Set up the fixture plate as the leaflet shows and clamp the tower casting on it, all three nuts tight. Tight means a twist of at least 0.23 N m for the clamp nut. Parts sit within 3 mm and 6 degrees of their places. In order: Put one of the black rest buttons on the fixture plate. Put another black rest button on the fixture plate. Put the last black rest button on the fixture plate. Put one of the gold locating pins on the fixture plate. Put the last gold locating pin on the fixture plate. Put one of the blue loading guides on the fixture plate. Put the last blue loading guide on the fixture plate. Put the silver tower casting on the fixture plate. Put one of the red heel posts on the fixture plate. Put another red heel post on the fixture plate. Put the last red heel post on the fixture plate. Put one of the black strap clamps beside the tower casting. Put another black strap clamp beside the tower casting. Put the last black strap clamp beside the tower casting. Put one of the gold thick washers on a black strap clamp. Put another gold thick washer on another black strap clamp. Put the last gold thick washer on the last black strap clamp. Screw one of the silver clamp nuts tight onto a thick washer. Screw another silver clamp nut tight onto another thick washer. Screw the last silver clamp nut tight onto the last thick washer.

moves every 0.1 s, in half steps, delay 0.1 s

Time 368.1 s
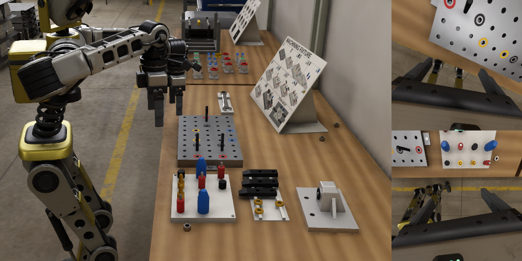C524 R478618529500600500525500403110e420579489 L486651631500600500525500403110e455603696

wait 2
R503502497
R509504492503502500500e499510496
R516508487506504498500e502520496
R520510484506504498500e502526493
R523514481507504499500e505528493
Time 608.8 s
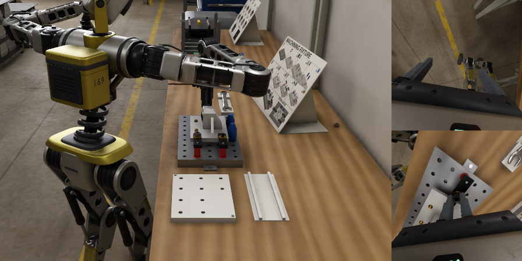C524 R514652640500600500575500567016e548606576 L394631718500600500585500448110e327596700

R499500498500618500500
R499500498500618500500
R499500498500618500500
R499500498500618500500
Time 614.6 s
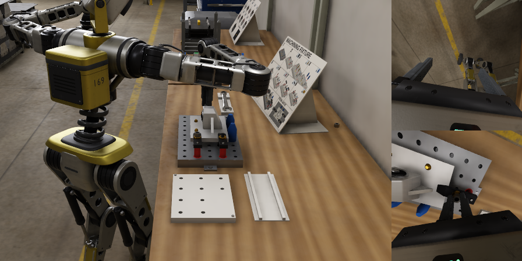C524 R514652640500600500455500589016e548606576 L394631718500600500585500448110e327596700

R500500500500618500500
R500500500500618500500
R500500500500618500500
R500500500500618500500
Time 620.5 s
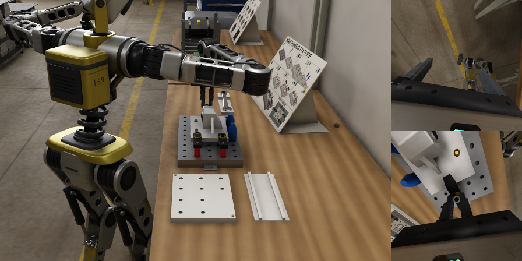C524 R514653640500600500402500521016e548605576 L394631718500600500585500448110e327596700

R500500500500548500500
R500500500500596500500
R500500500500616500500
R500500500500618500500
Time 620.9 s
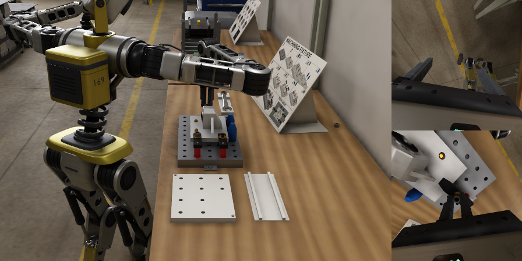C524 R514653640500600500421500561016e548606576 L394631718500600500585500448110e327596700

R500500500500618500500
R500500500500618500500
R500500500500618500500
R500500500500618500500
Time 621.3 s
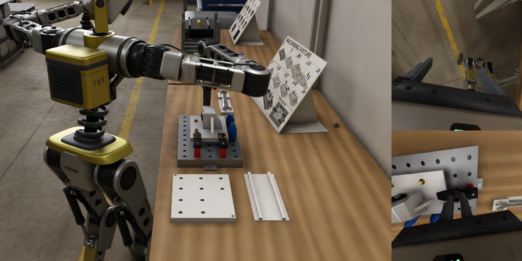C524 R514653640500600500496500600016e548606576 L394631718500600500585500448110e327596700

R500500500500618500500e502494496
R500500500500618500500
R500500497500618500500
R500500497500618500500
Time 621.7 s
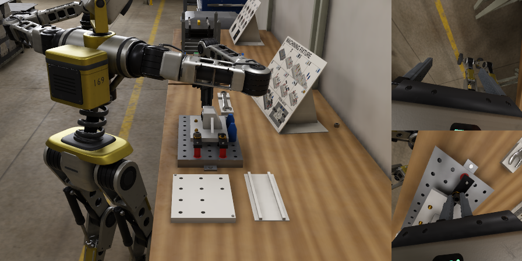C524 R514653640500600500574500567016e548606576 L394632718500600500585500448110e327596700

R500500497500618500500
R499500498500618500500
R499500498500618500500
R499500498500618500500
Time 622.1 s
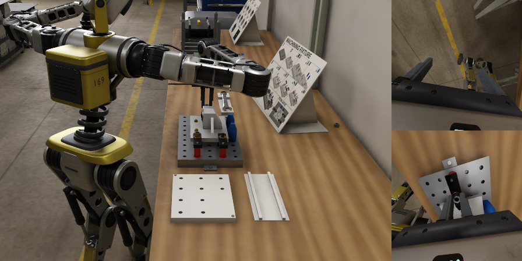C524 R514653640500600500599500487016e548606576 L394631718500600500585500448110e327596700

R499500498498618501500e502494499
R499500498498618501500
R499500498500618500500
R499500498500618500500
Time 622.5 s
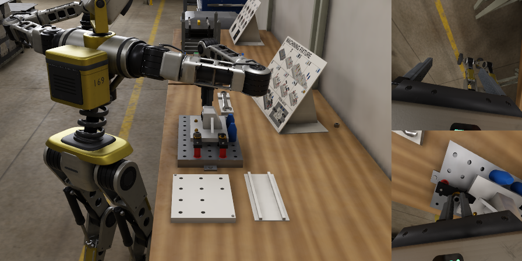C524 R514653640500600500553500416016e548606576 L394632718500600500585500448110e327596700

R499500498500618500500
R499500498500618500500
R499500498500618500500
R497500500500610500500
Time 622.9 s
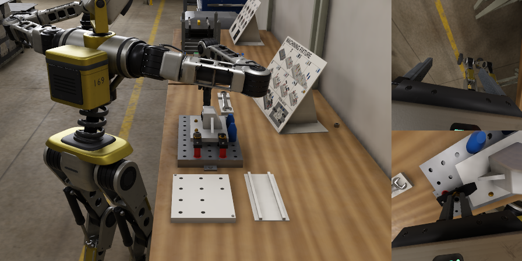C524 R514653640500600500470500405016e548607576 L394631718500600500585500448110e327596700

R497500500500570500500
R497500500500526500500
hold
R497500500500500500500
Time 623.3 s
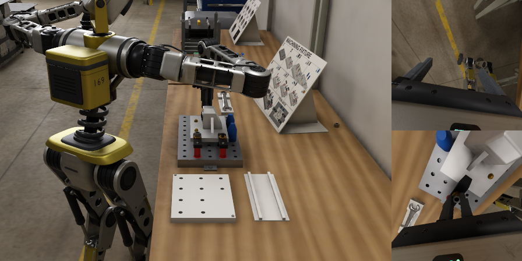C524 R514653640500600500433500426016e548607576 L394631718500600500585500448110e327596700

hold
R497500500500498500515
R497500500500498500510
R500500500
hold
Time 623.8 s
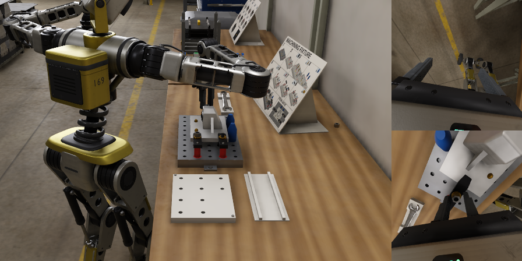C524 R514653639500600500433500426029e548607577 L394631718500600500585500448110e327596700

R501500502500492500500
R500500500500452500500
R500500500500408500500e502490496
R500500500500386500500
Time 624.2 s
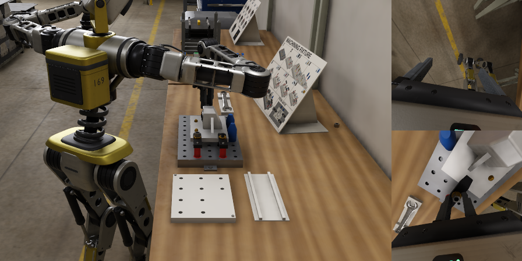C524 R514653640500600500445500417026e548607577 L394631718500600500585500448110e327596700

R500498500500382500500
R500500500500382500500
R500500500500382500500
R500500500500382500500
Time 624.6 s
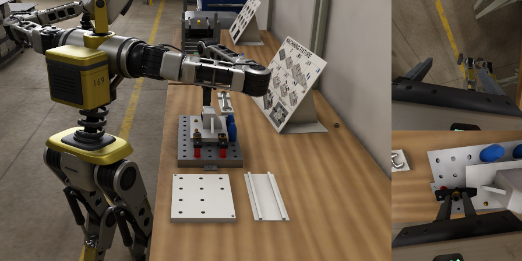C524 R514653640500600500526500404026e548606576 L394631718500600500585500448110e327596700

R500500500500382500500
R500500500500382500500
R500500500500382500500
R500500500500382500500
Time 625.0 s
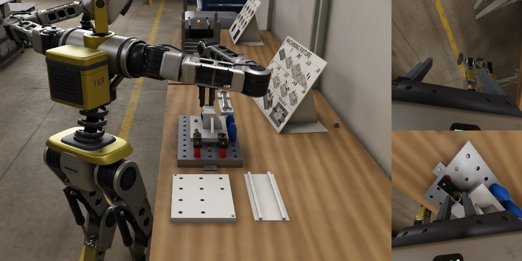C524 R514653640500600501591500458026e548606576 L394631718500600500585500448110e327596700

R500500500499382498500
R500500500499382498500e503492500
R500500500500382500500
R502500499500382500500
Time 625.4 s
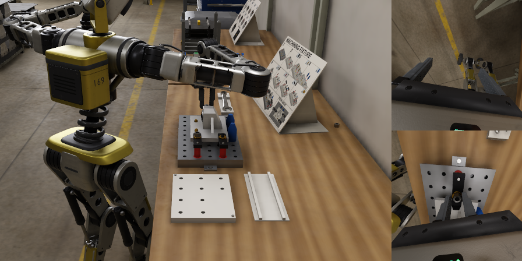C524 R514653640500600500590500543026e548606576 L394631718500600500585500448110e327596700

R500500500500382500500
R500500500500382500500
R500500500500382500500
R500500500500382500500
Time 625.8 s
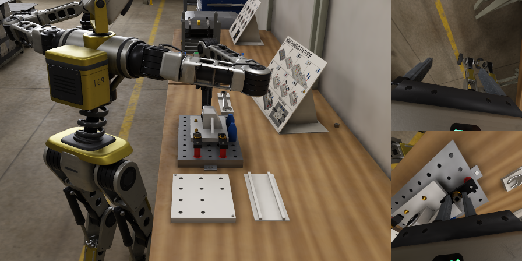C524 R514653640500600500526500597026e548606576 L394631718500600500585500448110e327596700

R500500500500382500500
R500500500500380500500
R500500500500380500500
R500500500500382500500e500494503
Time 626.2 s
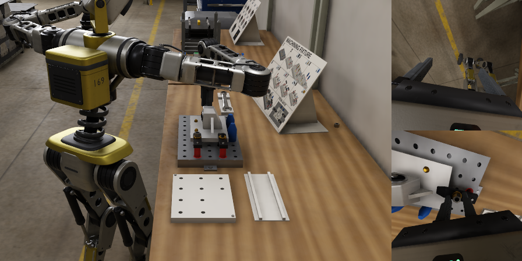C524 R514653639500600500442500582026e548606576 L394631718500600500585500448110e327596700

R500500500500390500500
R500500500500430500500
R500500500500474500474
hold
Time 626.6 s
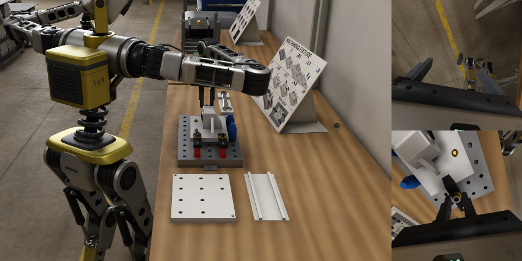C524 R514653639500600500402500522026e548606576 L394631718500600500585500448110e327596700

hold
hold
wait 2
R500500500500546500500
R500500500500592500500
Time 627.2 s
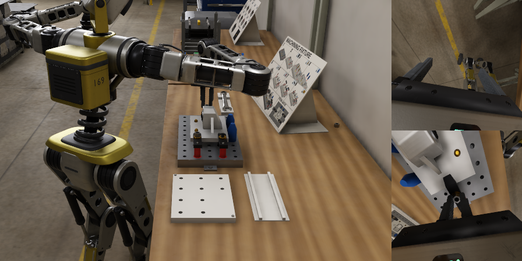C524 R514653639500600500403500524016e548606576 L394631718500600500585500448110e327596700

R500500500500610500500
R500500500500610500500
R500500500502610499500
R500500500500610500500
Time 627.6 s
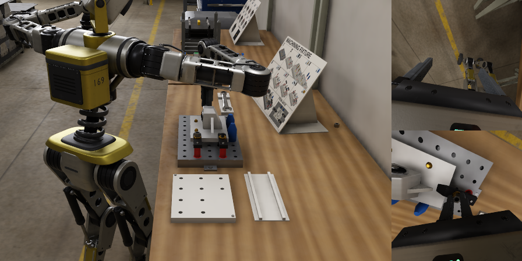C524 R514653640500600500449500586016e548606576 L394631718500600500585500448110e327596700

R500500500500610500500e502494496
R500500500500610500500
R500500500500610500500
R502500499500610500500
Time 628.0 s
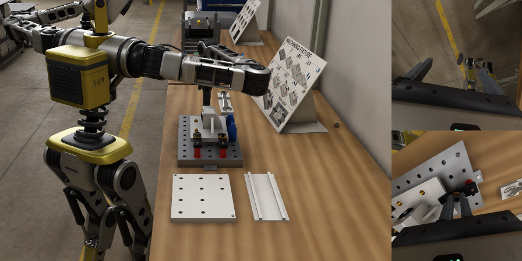C524 R514653640500600500528500596016e548606576 L394631718500600500585500448110e327596700

R502500499500612500500
R500500497500612500500
R500500497500610500500
R500500497500610500500
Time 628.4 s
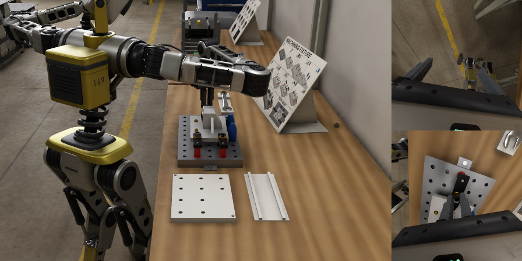C524 R514653640500600500589500545016e548606576 L394632718500600500585500448110e327596700

R500500497500610500500e500496497
R499500498500610500500
R499500498500610500500
R499500498500612500500
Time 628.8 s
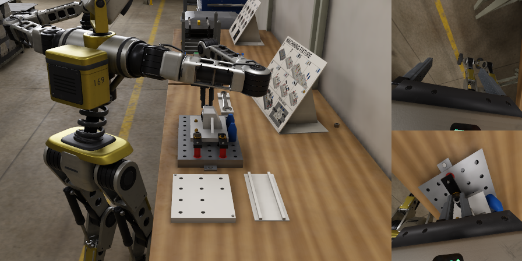C524 R514653640500600500594500466016e548606576 L394631718500600500585500448110e327596700

R499500498500612500500
R499500498500606500500
R499500498500590500500
R499500498500572500500e502494496
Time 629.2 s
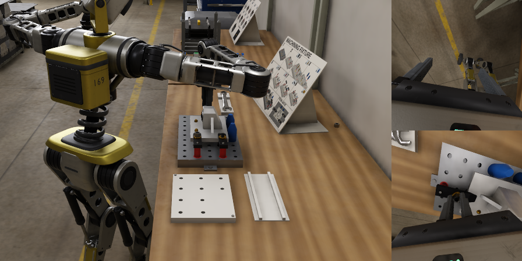C524 R514653640500600500543500410016e548607576 L394631718500600500585500448110e327596700

R499500498500554500500
R499500498500544500500
R499500498500534500500
R497500500500528500500
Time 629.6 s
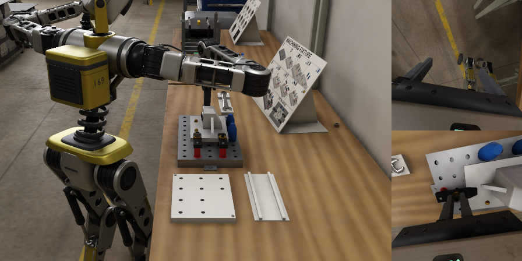C524 R514653640501600500506500400016e548606576 L394631718500600500585500448110e327596700

R497500500501522502500
R497500500500518503500
hold
hold
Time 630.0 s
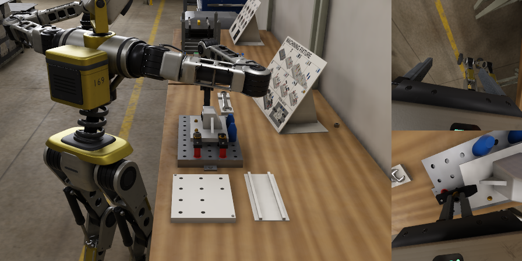C524 R514653640500600500493500400016e548606576 L394631718500600500585500448110e327596700

R499500498500502500515
R499500498500502500511
hold
hold
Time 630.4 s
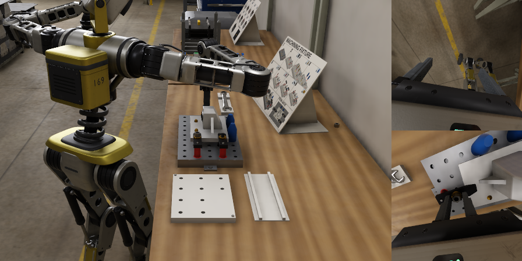C524 R514653639500600500492500400027e548606576 L394631718500600500585500448110e327596700

hold
hold
R500484500
R500466500
R498458501
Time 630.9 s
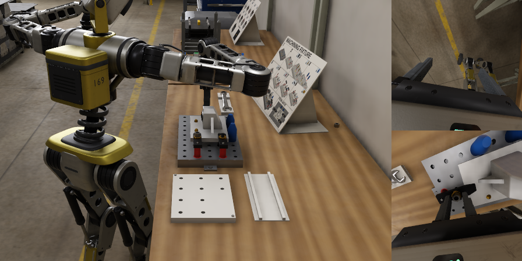C524 R514651639500600500492500400027e548606576 L394631718500600500585500448110e327596700

R500462500
R500476500
hold
hold
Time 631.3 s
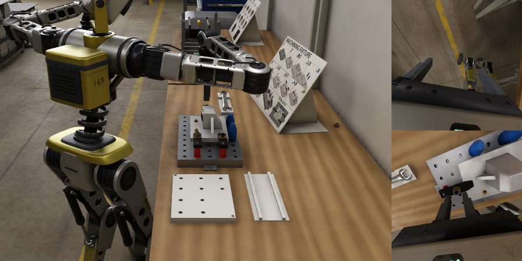C524 R514644639500600500492500400027e548604577 L394631718500600500585500448110e327596700

hold
B500500505
B500500519
B501500537
R500500503 L497500500 B502500551
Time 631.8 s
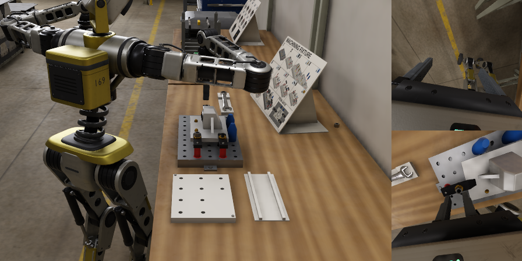C524 R513645643500600500495500400027e549604580 L390631717500600500587500451110e325596698

B502500555
R498500501 B501500549
B500500535
B500500516
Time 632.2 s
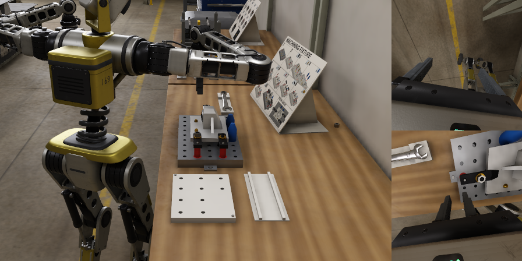C524 R506644657500600500511500401027e552604601 L374631712500600500594500465110e313596683

R503500497 L503500500
hold
hold
hold
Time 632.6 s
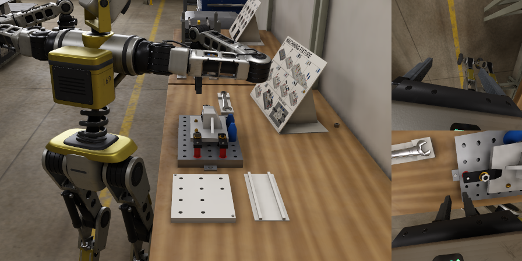C524 R506644658500600500512500401027e552604604 L373631711500600500594500466110e311596680

hold
hold
R512498490500508503504
R531496478499518506500
R556496461500534510500
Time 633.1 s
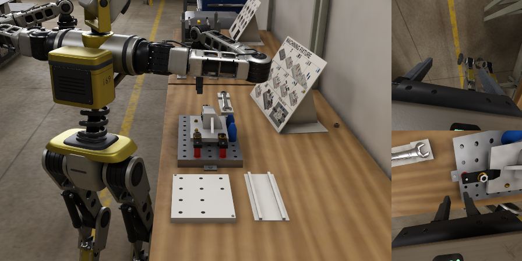C524 R508644657499600500508500400031e552604602 L373632711500600500594500466110e311596680

R575494447500546513500
R586492438501550514500
R589490439504552515500
R590492440506554513500
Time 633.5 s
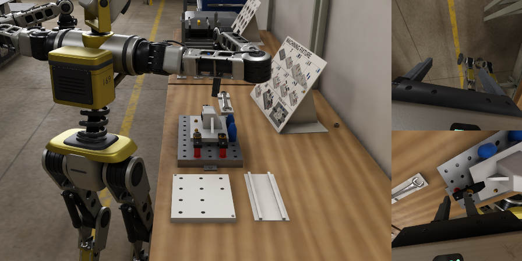C524 R524643645489599503475500403031e548596578 L373631711500600500594500466110e311596680

R590496443506554513500e446466407
R588500447508554514500e450478428
R588502453511554514500e456484445
R587508455511552514500e463488458
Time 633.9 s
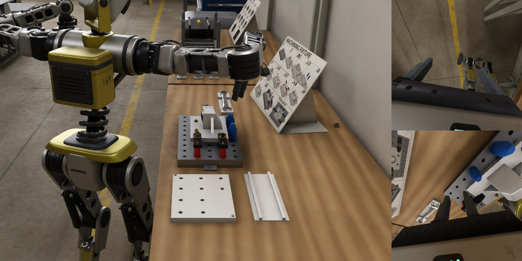C524 R543642634482597515439501421031e537588557 L373631711500600500594500466110e311596680

R585514460513552513500e471498467
R586520467516552510500e478500476
R584524471518552509500e485502484
R584526474518550509500e491510489
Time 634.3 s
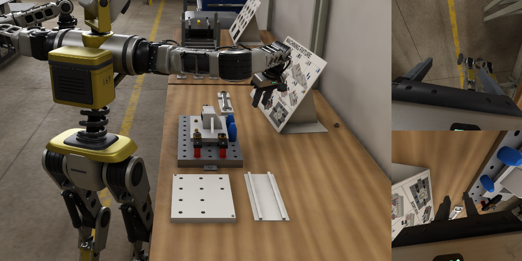C524 R562645626482593532413500450031e531587550 L373631711500600500594500466110e311596680

R585526475521550507500
R588528475522552505500
R590528474521552504500
R593528479521552501500
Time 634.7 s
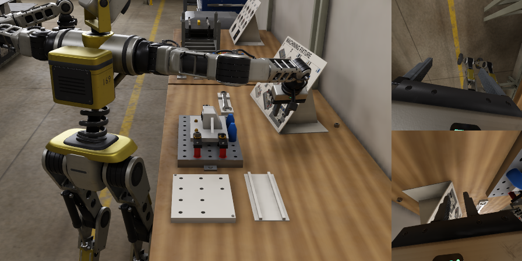C524 R580651620493586551401500486031e529589548 L373631711500600500594500466110e311596680

R596528485522552498500
R596526492520548497500
R597526499517544496500
R591524511513538494500
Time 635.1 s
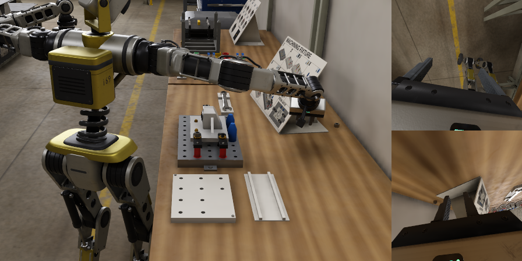C524 R601657617514577563403500523031e531594549 L373631711500600500594500466110e311596680

R584520522511532494500
R579518529509526495500
R575518532509524495500
R568516537506520495500
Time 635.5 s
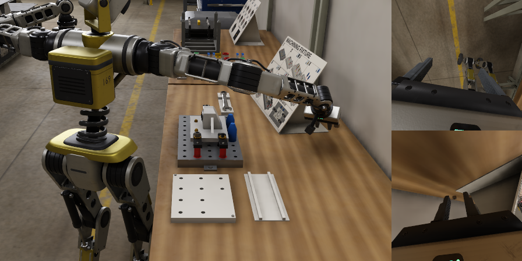C524 R619662621531571564410499544031e538598558 L373631711500600500594500466110e311596680

R561514541505518496500
R550512547505514496500
R539510551503510497500
R523506554500506497500
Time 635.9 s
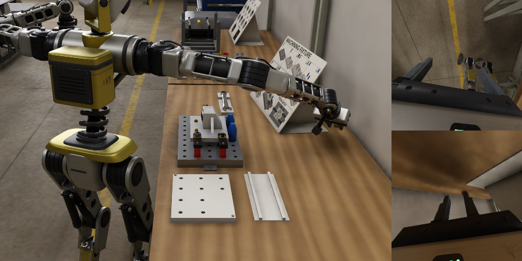C524 R631665629540567562416500555031e546601570 L373631711500600500594500466110e311596680

R513504554
R507504551
R506504546
R505504535
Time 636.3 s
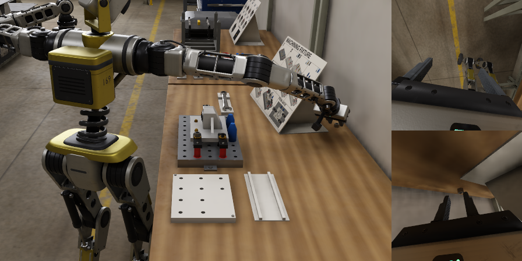C524 R634666640542567561417500556031e549600581 L373631711500600500594500466110e311596680

R502502522
hold
R500500503
hold
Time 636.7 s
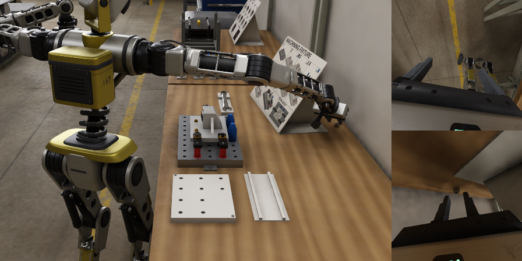C524 R635666644542567561417500556031e550601585 L373631711500600500594500466110e311596680

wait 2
R505504506
R509508511
R511512517
R513516516
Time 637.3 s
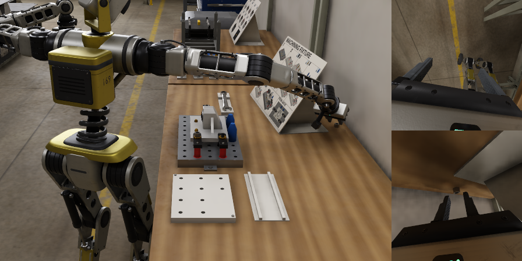C524 R636667646542567561417500556031e551601587 L373631711500600500594500466110e311596680

R510518515
R508518514
R509512511
R506508508
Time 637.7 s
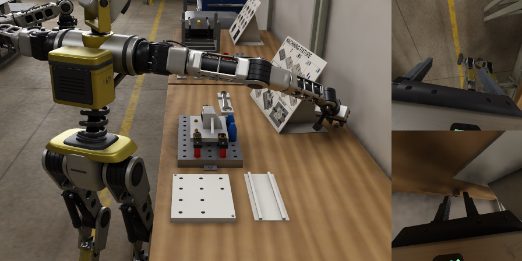C524 R638670649542567561417500556031e551607594 L373631711500600500594500466110e311596680

R501504504
R500502500
hold
R500500500500500500469
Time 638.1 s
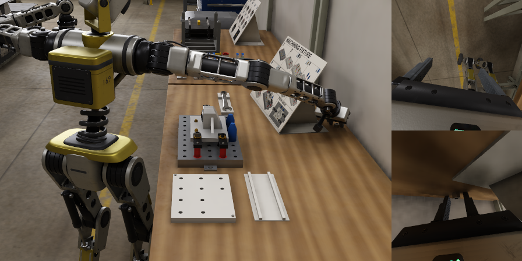C524 R638671650542567561417500556031e551608596 L373631711500600500594500466110e311596680

hold
hold
hold
hold
hold
